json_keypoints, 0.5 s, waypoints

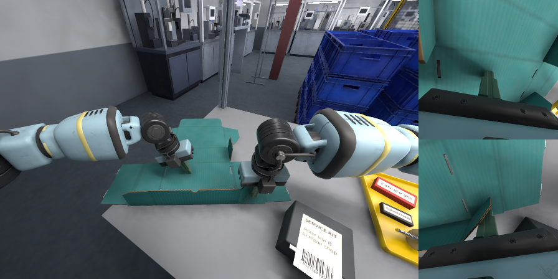R 432 -135 37, 0 0 -100, 2 -100 0, 0. L 530 77 15, 1 -34 -94, 2 -94 34, 0. Base. Head 0 41. Camera 222 0 434, 75 0 -66, 0 -100 0
{"right": {"points": [432.3, -134.7, 157.0, 432.1, -125.0, 36.9, 432.5, -145.0, 37.0]}, "left": {"points": [528.5, 118.0, 127.8, 530.4, 67.2, 18.6, 530.0, 86.0, 11.7]}, "base": [0.0, 0.0, 0.000], "head": [0.000, 0.722]}

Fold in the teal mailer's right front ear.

{"right": {"points": [462.7, -71.1, 151.5, 462.7, -61.3, 31.5, 463.0, -81.3, 31.5]}, "left": {"points": [529.2, 117.5, 116.9, 530.4, 67.1, 7.6, 530.0, 85.9, 0.7]}, "base": [0.1, -0.1, 0.000]}
